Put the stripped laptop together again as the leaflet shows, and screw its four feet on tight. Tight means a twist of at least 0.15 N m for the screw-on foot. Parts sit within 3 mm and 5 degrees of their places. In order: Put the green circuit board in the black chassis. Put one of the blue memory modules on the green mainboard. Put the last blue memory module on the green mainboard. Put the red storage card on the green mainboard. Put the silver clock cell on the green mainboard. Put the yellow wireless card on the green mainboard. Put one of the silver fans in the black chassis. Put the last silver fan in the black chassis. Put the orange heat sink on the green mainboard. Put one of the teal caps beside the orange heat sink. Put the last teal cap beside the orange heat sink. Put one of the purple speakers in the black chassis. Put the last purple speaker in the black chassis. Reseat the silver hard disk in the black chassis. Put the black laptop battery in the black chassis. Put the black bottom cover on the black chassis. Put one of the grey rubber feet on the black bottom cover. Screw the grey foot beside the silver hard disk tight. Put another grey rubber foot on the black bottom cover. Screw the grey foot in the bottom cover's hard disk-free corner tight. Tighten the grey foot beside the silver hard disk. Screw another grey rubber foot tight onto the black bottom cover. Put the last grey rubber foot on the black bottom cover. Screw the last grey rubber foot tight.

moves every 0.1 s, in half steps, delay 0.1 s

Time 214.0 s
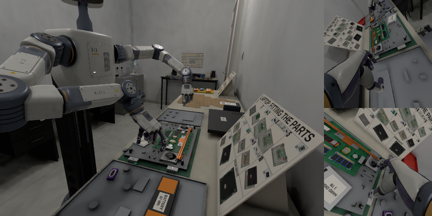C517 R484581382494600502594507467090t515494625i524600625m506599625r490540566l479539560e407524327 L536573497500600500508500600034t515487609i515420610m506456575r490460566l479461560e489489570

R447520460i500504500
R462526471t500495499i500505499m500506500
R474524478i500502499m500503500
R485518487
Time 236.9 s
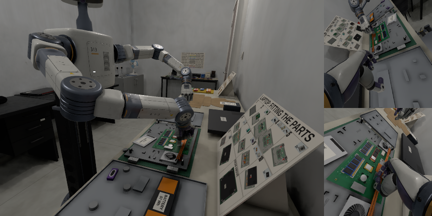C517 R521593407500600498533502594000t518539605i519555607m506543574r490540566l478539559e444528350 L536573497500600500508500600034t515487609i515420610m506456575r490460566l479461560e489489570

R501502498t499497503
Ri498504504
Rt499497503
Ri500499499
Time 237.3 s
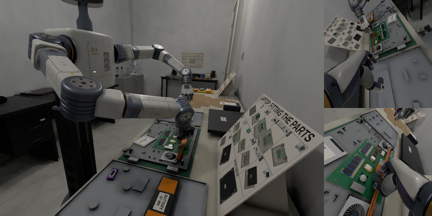C517 R521593407500600498533502594000t518538606i518559610m506543574r490540566l478539559e444527350 L536573497500600500508500600034t515487609i515420610m506456575r490460566l479461560e489489570

Ri501498498
hold
R500502497t499495502i500501499
R495486493t499494501
R489466482t499492501i499503499
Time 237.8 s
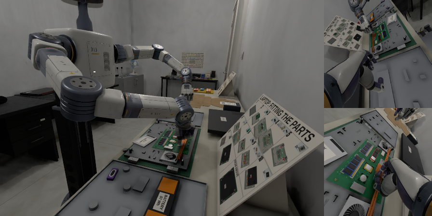C517 R521593406500600498533502594000t517536607i519558608m506543574r490540566l478539559e444527349 L536573497500600500508500600034t515487609i515420610m506456575r490460566l479461560e489489570

R473460464500502500500t501497500
R457472445500506500500t501500499i500502500
R446488431500508500500
R443500425502508501500i500502500e430486449
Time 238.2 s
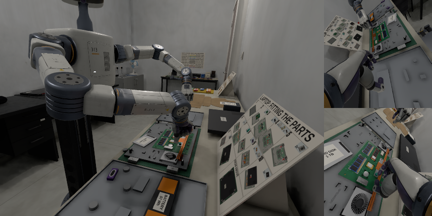C517 R514586397500600497536503593005t517532607i518561608m506543574r490540566l478539559e434524339 L536573497500600500508500600034t515487609i515420610m506456575r490460566l479461560e489489570

R444506421502508501500t500500499
R444506418500508500500t500499499
R442500420500508500500i500501500
R442496420499508502500t500498500i500502500
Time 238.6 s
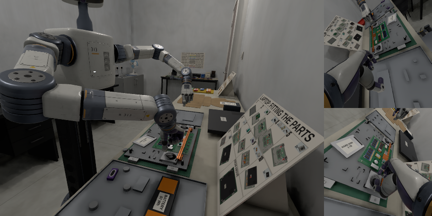C517 R502587381500600498542502591006t518532606i518562608m506543574r490540566l478539559e418521330 L536573497500600500508500600034t515487609i515420610m506456575r490460566l479461560e489489570

R444498421500508503500
R444502421502510501500t500498500i499502500e431480476
R444504418500510500500
R444500421500508500500t500498500
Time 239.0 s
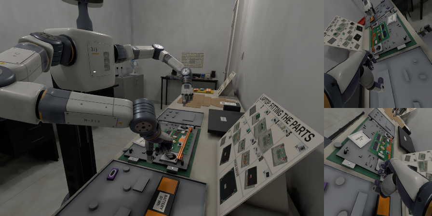C517 R490586363499600498548502588009t518530606i518565608m506543574r490540566l478539559e403517325 L536573497500600500508500600034t515487609i515420610m506456575r490460566l479461560e489488570

R445500419502508501500
R446500418500508500500i500501500
R444498421499508502500
R438496424499508502500t500498500i500502500
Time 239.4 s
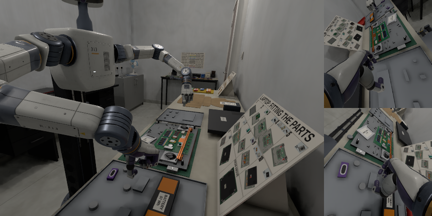C517 R479586346499600498553502585011t518528606i517565608m506543574r490540566l478539559e390514322 L536573497500600500508500600034t515487609i515420610m506456575r490460566l479461560e489489570

R440498423500508500500
R442498420500510500500
R445506419502508501500
R448516422502506501500
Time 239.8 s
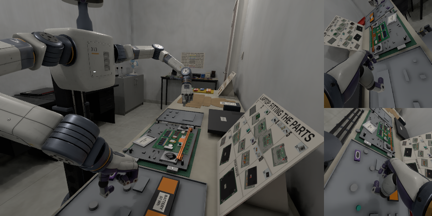C517 R466586329499600498558502581014t518527606i517567608m506543574r490540566l478539559e380510322 L536573497500600500508500600034t515487609i515420610m506456575r490460566l479461560e489488570

R458530435500504500500
R466542450t500501500i500499500e500500500
R476540467
R487528476
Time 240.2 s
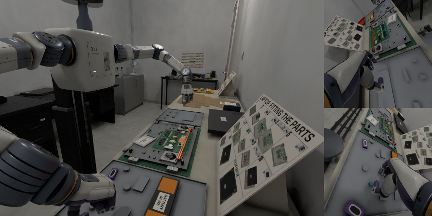C517 R458593317499600499560502580013t518527606i517567608m506543574r490540566l478539559e379510322 L536573497500600500508500600034t515487609i515420610m506456575r490460566l479461560e489488570

R492516488
hold
Ri500501500
hold
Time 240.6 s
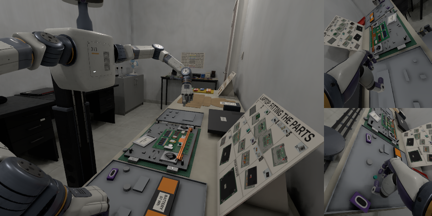C517 R456595314499600498560502580012t518528606i517567608m506543574r490540566l478539559e379510322 L536573497500600500508500600034t515487609i515420610m506456575r490460566l479461560e489488570

hold
R500504503
R500508506i500499500
R500510506
R499510502
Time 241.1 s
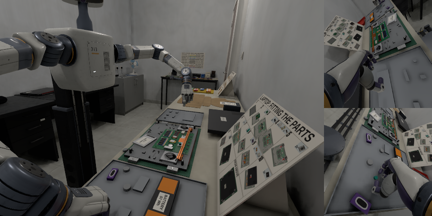C517 R456596315499600498560502580012t518528606i517567608m506543574r490540566l478539559e379511322 L536573497500600500508500600034t515487609i515420610m506456575r490460566l479461560e489488570

R498508499
R500504500
hold
hold
R500500500
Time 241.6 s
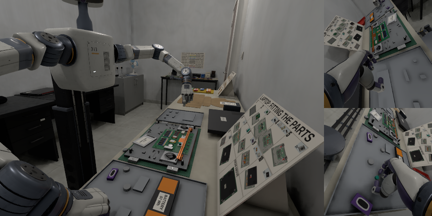C517 R456597315499600498560502580012t518528606i518566608m506543574r490540566l478539559e379511322 L536573497500600500508500600034t515487609i515420610m506456575r490460566l479461560e489488570

R500504500
R500506500
R500506500
R500504500
R500504500
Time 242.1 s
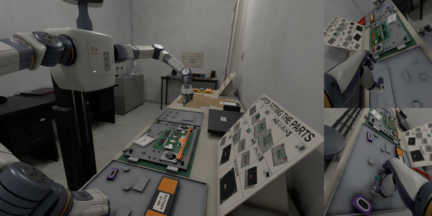C517 R456599315499600498560502580012t518528606i518566608m506543574r490540566l478539559e380512323 L536573497500600500508500600034t515487609i515420610m506456575r490460566l479461560e489488570

hold
R498502499
R500504497
R501504498
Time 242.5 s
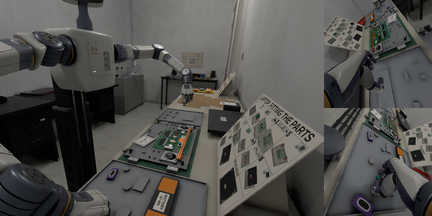C517 R456599315499600498560502580012t518528606i518566608m506543574r490540566l478539559e380512323 L536573497500600500508500600034t515487609i515420610m506456575r490460566l479461560e489488570

R500504500
R500506500
R500500500
hold
hold
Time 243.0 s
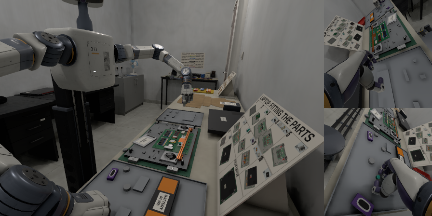C517 R456599315499600498560502580012t518528606i518566607m506543574r490540566l478539559e380512323 L536573497500600500508500600034t515487609i515420610m506456575r490460566l479461560e489488570

hold
Ri499500501
hold
Rt500505500i500496501
Ri501495500
Ri501495500
Rt500502500i501495500
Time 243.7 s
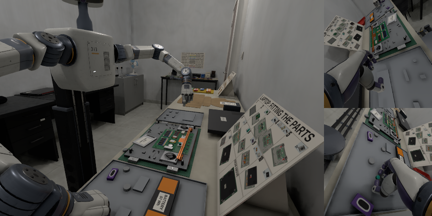C517 R456599315499600498560502580006t518532606i518562608m506543574r490540566l478539559e380512323 L536573497500600500508500600034t515487609i515420610m506456575r490460566l479461560e489488570

Ri500495500
Rt500502500i500495500
Rt500499499i500499499
Rt500502498i500498498m500500498r500500498l501500498
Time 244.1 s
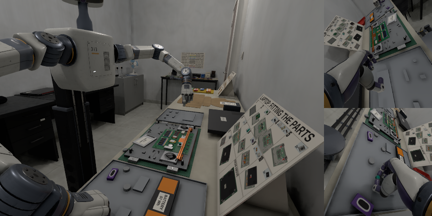C517 R457599315499600498560502580003t518533607i518557608m506543574r490540566l478539559e380512323 L536573497500600500508500600034t515487609i515420610m506456575r490460566l479461560e489488570

Rm500500497r500500497
Rt500504499i500497499m500500497r500500497l501500497
Rm500500497r500500497
R500502500m500500497r500500497l500500498
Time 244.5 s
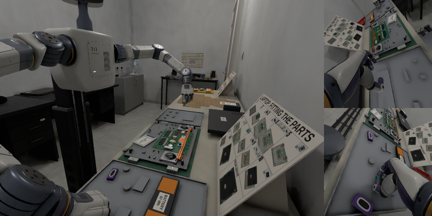C517 R456599315499600498560502580002t518534606i518557607m507543571r490540563l479539557e380512323 L536573497500600500508500600034t515487609i515420610m506456575r490460566l479461560e489488570

Ri501496499m500500497r500500497l500500498
Rm500500497r500500497l500500498
hold
Rm500500497r500501498l500501498
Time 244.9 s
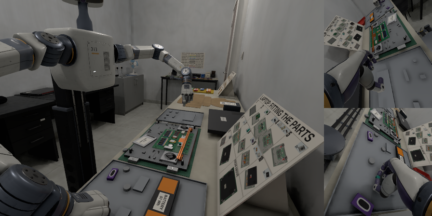C517 R457599315499600498560502580001t518534606i519557608m507543567r490540560l479539554e380512323 L536573497500600500508500600034t515487609i515420610m506456575r490460566l479461560e489488570

hold
hold
R498498499m500501499r500501499l500501499
R498494499
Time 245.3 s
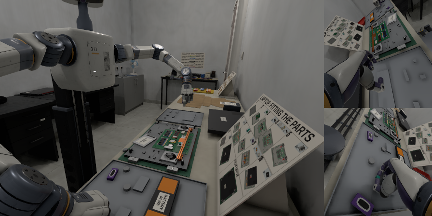C517 R456599315499600498560502580001t518534606i519557608m507543565r490541558l479540553e380512323 L536573497500600500508500600034t515487609i515420610m506456575r490460566l479461560e489488570

R501488498
R503482500
R505466507
R510454516
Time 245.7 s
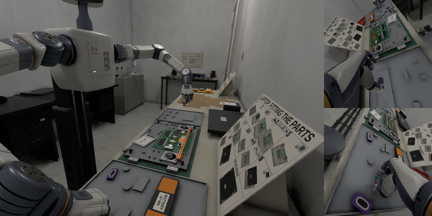C517 R457596315499600498560502580002t518534606i519557608m507544564r490541558l478541552e379510322 L536573497500600500508500600034t515487609i515420610m506456575r490460566l479461560e489488570

R520448532500498500500
R532452548500496500500
R545472564500494500500
R553492576502492501500
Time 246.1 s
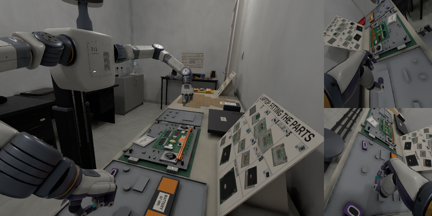C517 R462586323499600498559502581002t518534606i519557608m507544564r490541558l478541552e379509322 L536573497500600500508500600034t515487609i515420610m506456575r490460566l479461560e489488570

R555502583502492501500
R557504588500494500500e544516501
R555502586500494500500
R557498585500494500500
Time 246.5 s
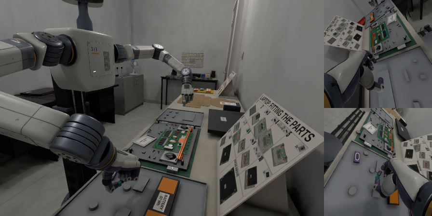C517 R473586341498600498554502584002t518534606i519557608m507544564r490541558l478541552e388512322 L536573497500600500508500600034t515487609i515420610m506456575r490460566l479461560e489488570

R554498582500492500500
R555496583501492498500
R551498582501494498500e559514508
R551500585500494500500
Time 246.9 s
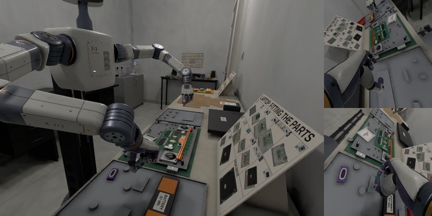C517 R485586358498600499550502587002t518534606i519557608m507544564r490541558l478541552e400517324 L536573497500600500508500600034t515487609i515420610m506456575r490460566l479461560e489488570

R554500585498492499500
R555500586500492500500
R555500583501494498500
R554500585501494498500e574512531
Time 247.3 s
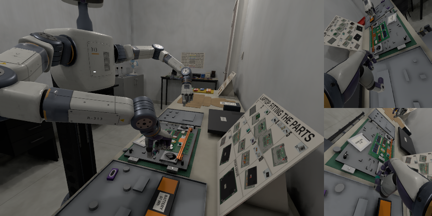C517 R496586377498600498545502589002t518534606i519557608m507544564r490541558l478541552e415521329 L536573497500600500508500600034t515487609i515420610m506456575r490460566l479461560e489489570

R555502583500494500500
R558502583500492500500
R558506586500492500500
R558506586498494499500
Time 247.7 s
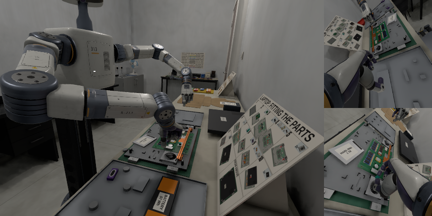C517 R508586395498600498540502591002t518534606i519557608m507544564r490541558l478541552e432524338 L536573497500600500508500600034t515487609i515420610m506456575r490460566l479461560e489488570

R555502586500494497500e574506555
R554496588501492498500
R551496585500492500500
R551504585500494500500
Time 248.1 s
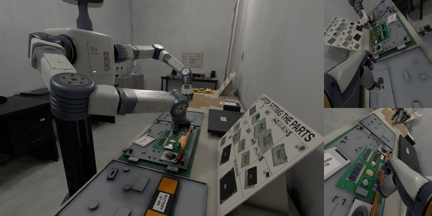C517 R519586413499600499535502593002t518534606i519557608m507544564r490541558l478541552e447525351 L536573497500600500508500600034t515487609i515420610m506456575r490460566l479461560e489488570

R547516571500496497500
R537526555
R522532529
R508532509500500500500e509508521
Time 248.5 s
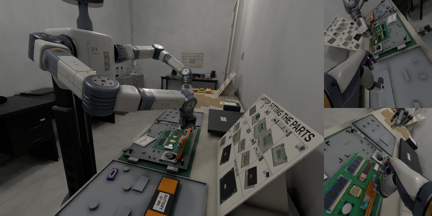C517 R528590427499600498533502594002t518534606i519557608m507544564r490541558l478541552e455529363 L536573497500600500508500600034t515487609i515420610m506456575r490460566l479461560e489488570

R500520500
R500506500
Rt501502499i500496497r500501500
hold
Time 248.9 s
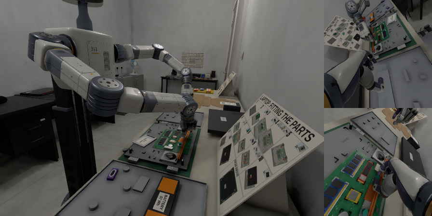C517 R529594428499600498533502594002t518534606i519557608m507544564r490541558l478541552e455529364 L536573497500600500508500600034t515487609i515420610m506456575r490460566l479461560e489488570

hold
R500500497
R501498496
R501498493
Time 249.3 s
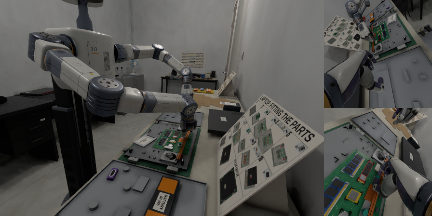C517 R528594427499600498533502594002t518534606i518557607m507544564r490542558l478541552e455529364 L536573497500600500508500600034t515487609i515420610m506456575r490460566l479461560e489488570

R501500493
R501500496
hold
hold
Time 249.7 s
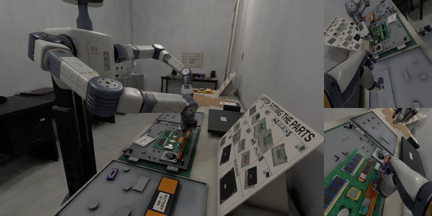C517 R529594426499600498533502594002t519534606i518558607m507544564r490542558l478541552e455529364 L536573497500600500508500600034t515487609i515420610m506456575r490460566l479461560e489488570

hold
hold
hold
R498502499
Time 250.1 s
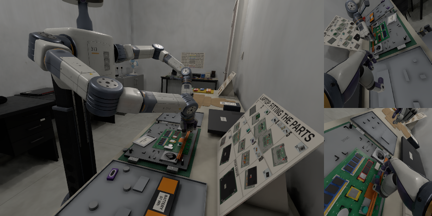C517 R529594426499600498533502594002t519534606i518558607m507544564r490542558l478541552e455529364 L536573497500600500508500600034t515487609i515420610m506456575r490460566l479461560e489488570

hold
R500504497
hold
R500504497
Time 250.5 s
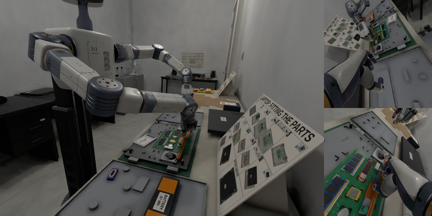C517 R529594426499600498533502594002t519534606i518558607m507544564r490542558l478541552e455529364 L536573497500600500508500600034t515487609i515420610m506456575r490460566l479461560e489488570

hold
R500504497
hold
R498506499
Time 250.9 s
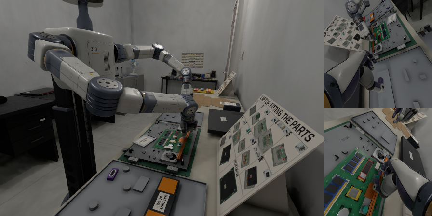C517 R529594426499600498533502594002t519534606i518558607m507544564r490542558l478541552e455529364 L536573497500600500508500600034t515487609i515420610m506456575r490460566l479461560e489488570

hold
R498506499
R500500497t499502499
hold
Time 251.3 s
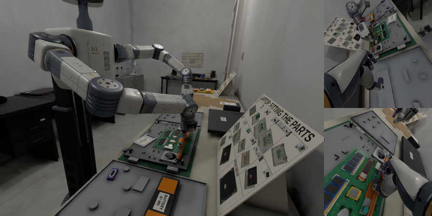C517 R529595426499600498533502594002t519534606i518558607m507544564r490542558l478541552e455529364 L536573497500600500508500600034t515487609i515420610m506456575r490460566l479461560e489488570

hold
hold
hold
hold
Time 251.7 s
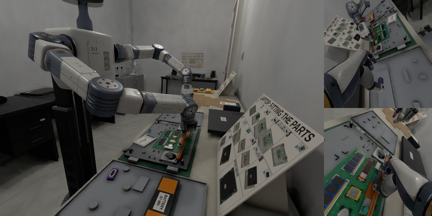C517 R529594426499600498533502594002t518534606i518558607m507544564r490542558l478541552e455529364 L536573497500600500508500600034t515487609i515420610m506456575r490460566l479461560e489488570

R498500499t500501500i501497499
Ri500499500
R498494499t500499500i500501500
R500490500t500501500i500499500m500499510r500498508l501498508
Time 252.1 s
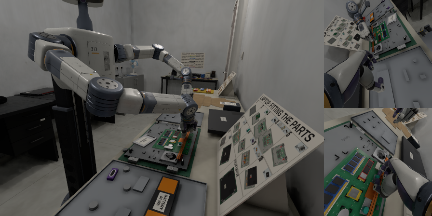C517 R529594426499600498533502594003t518534606i518559608m507544564r490542558l478541552e455529364 L536573497500600500508500600034t515487609i515420610m506456575r490460566l479461560e489488570

R500488500t500504499i501496499m500499508r500498507l501498506
R500490500i501495498m500500503r500500502l500500502
Rt500503499m500500497r500500497l500500497
Rt500503498r500500497
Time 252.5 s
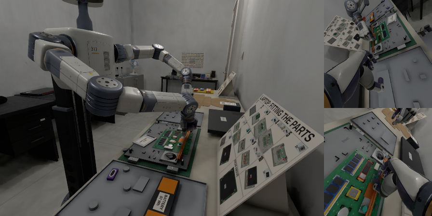C517 R529592426499600498533502594000t518535606i519558608m507543570r490541562l479540556e455528363 L536573497500600500508500600034t515487609i515420610m506456575r490460566l479461560e489488570

Rt500504498m500500497r500500497l500501498
Rm500500497l500501498
Rm500500497r500501498
R500502500
